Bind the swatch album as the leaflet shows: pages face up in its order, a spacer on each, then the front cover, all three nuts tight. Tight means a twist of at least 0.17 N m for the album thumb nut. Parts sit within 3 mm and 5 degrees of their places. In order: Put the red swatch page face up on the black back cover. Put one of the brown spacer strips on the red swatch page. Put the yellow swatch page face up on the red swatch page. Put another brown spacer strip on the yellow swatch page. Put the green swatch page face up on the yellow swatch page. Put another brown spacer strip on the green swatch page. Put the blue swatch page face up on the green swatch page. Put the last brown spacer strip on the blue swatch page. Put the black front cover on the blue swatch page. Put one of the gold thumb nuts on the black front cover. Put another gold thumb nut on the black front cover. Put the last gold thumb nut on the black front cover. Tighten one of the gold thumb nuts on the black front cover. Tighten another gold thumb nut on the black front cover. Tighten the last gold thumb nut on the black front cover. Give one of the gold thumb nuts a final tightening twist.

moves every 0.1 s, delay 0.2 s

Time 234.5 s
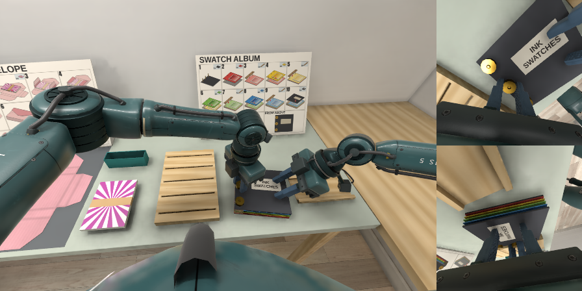C545 R542612321442581507488501401040e627542272 L517614324500600499548499412022e445542309 E495545

hold
L500500501500487500500
L500500501500465500500
L500500501500448500500e500499500
L500500501500443500500
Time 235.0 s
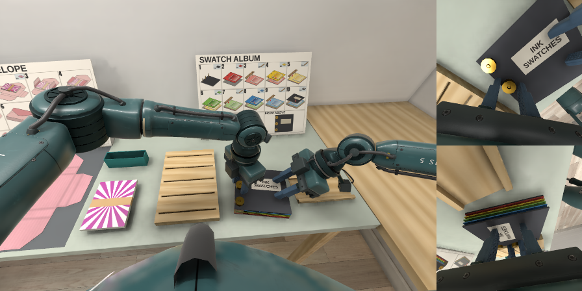C545 R542612321442581507488501401040e627542272 L517615323500600499553500416032e444542309 E495545

L501500501500442500500
L501501500500441500500e501499500
L501501500500441500500
L501500500500441500500
L500500500500441500500
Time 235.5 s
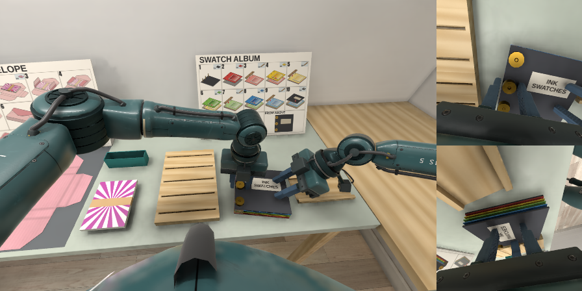C545 R542612321442581507488501401040e627542272 L517614324501600499600499499032e445542309 E495545

L500500500500442500500e499498500
L500500501500441500500
L500500501500442500500
L500500501500441500500
L500500500500441500500e500499500
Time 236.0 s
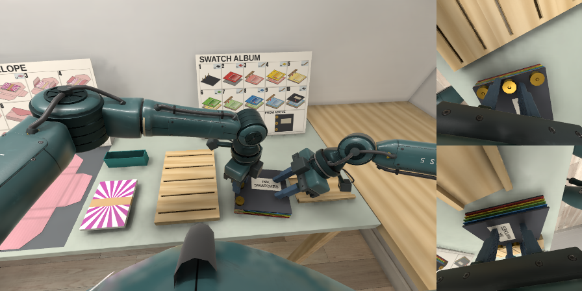C545 R542611321442581507488501401040e627542272 L516614325501600501541499591032e444542309 E495545

L500501500500441500500
L500501500500441500500
L500501500500440500500e500501500
L500500501500441500500
L501500500500442500500
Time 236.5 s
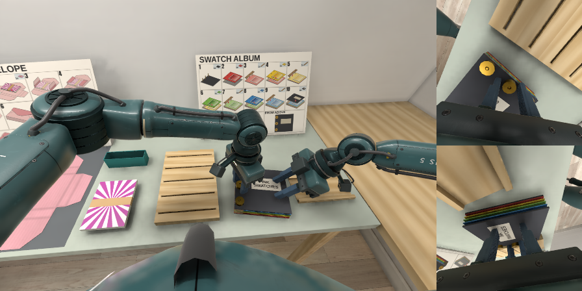C545 R542612321442581507488501401040e627542272 L516614324500600501449499586032e444543309 E495545

L500501500500441500500e500501500
L500501500501441500500
L500500501501441500500
L500500501500441499500e498501500
L500500501500441499500
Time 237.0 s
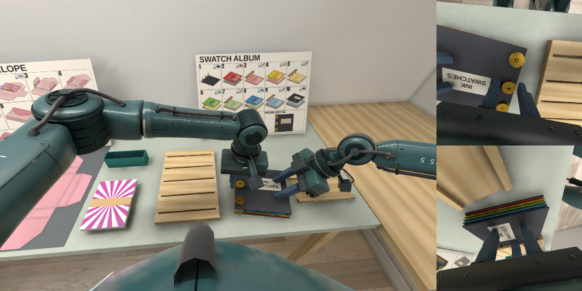C545 R542611321442581507488501401040e627542272 L515614323498600501401499488032e444544309 E495545

L500500501500442500500
L500501500500441500500e500501500
L500501501500454500468
L501500501500477500500
L501500501500493500500
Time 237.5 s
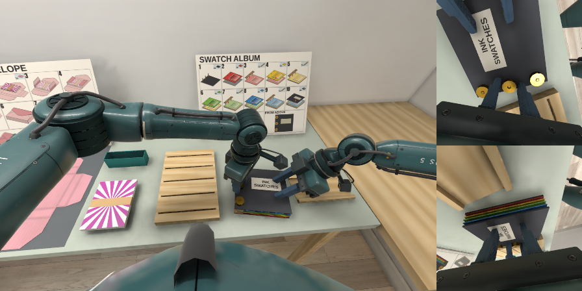C545 R542611321442581507488501401040e627542272 L516614323499600500461499408032e444544309 E495545

hold
hold
hold
L501500500500513500500
L501500500500535500500
L501500500500552500500e499497500
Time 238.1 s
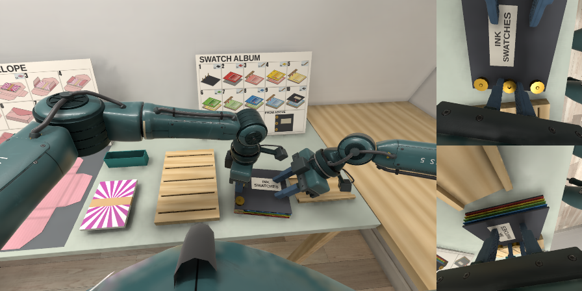C545 R542611321442581507488501401040e627542272 L516614323498600500472499404022e444544309 E495545

L501500500500558500500
L501500500500559500500
L501500500499559500500e500497500
L501500500499560500500
L500500500500559501500
